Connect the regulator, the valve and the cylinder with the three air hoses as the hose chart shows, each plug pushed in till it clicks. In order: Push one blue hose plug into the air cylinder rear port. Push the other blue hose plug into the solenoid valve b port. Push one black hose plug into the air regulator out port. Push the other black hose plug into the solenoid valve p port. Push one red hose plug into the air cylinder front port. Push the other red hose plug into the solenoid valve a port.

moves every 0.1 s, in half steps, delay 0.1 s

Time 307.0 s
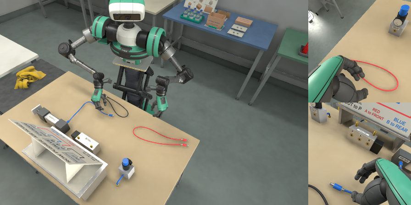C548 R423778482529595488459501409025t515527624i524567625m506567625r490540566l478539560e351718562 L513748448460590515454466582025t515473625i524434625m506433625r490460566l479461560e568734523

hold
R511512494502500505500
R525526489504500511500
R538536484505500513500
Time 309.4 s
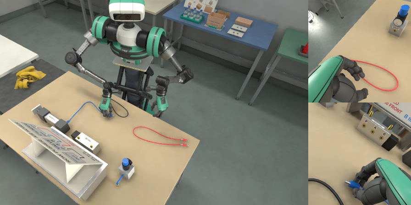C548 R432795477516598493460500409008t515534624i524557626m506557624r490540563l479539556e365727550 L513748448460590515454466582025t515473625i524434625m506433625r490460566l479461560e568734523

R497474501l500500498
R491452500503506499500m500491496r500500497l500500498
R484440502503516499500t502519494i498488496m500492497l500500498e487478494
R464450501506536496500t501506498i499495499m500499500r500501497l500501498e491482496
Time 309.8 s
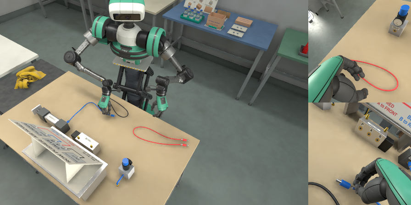C548 R431786478516598493454501411000t515545621i523552624m506552622r490540560l479539554e363724549 L513748448460590515454466582025t515473625i524434625m506433625r490460566l479461560e568734523

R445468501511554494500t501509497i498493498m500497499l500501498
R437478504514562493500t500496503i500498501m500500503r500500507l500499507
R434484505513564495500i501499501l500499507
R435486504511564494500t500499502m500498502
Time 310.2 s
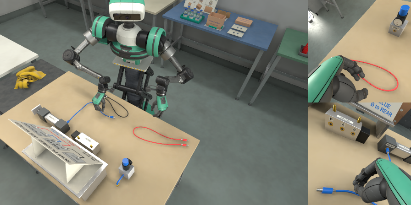C548 R418781478518598494421511439000t515541624i524551626m506552625r490540564l479539558e362724550 L513748448460590515454466582025t515473625i524434625m506433625r490460566l479461560e568734523

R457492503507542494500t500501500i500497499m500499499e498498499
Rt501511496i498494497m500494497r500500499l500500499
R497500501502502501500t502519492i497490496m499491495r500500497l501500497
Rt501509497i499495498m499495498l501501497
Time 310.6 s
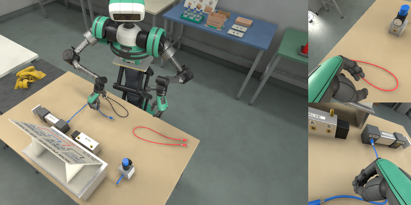C548 R412780479520598493412515455000t515543623i523550625m506550625r490540564l479539558e361724550 L513748448460590515454466582025t515473625i524434625m506433625r490460566l479461560e568734523

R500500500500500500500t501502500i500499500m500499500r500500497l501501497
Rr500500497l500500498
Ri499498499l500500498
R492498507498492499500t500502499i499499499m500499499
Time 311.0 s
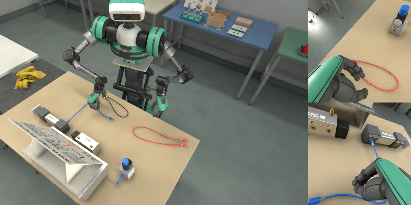C548 R412780479520598493412515455000t515542624i524550626m506550625r490540561l479540555e361724550 L513748448460590515454466582025t515473625i524434625m506433625r490460566l479461560e568734523

R478498519494480499500t500501499i500500499m500500499r500500502l500500502
R462498536487466499500t500495500i500506500m500506500r500500504l500500503
R447496549484454497500t500493501i501509501m500507501r500500504l500500503
R440494554482448496500i500506500m500506500r500501503
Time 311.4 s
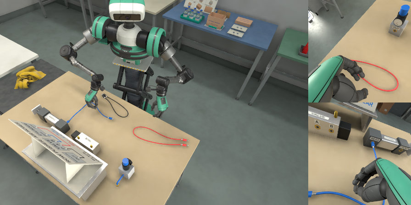C548 R405779485522597491425511434002t515538624i524556625m506555625r490540564l479540557e351719565 L513748448460590515454466582025t515473625i524434625m506433625r490460566l479461560e568734523

R440494554481446498500t500494500i500506500m500506500r500500502l500500502
R451494546484452497500m500505500
R462496536488464497500t500492500i500508500m500508500
R478498521492478499500l500499501
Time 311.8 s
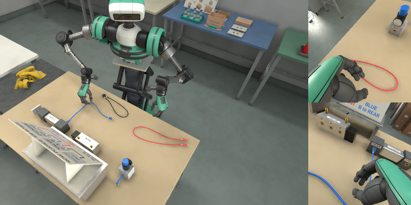C548 R394778495528595488453503412016t515531624i524563625m507563625r491540566l478540559e342706587 L513748448460590515454466582025t515473625i524434625m506433625r490460566l479461560e568734523

R490498508
hold
hold
hold
B501505500
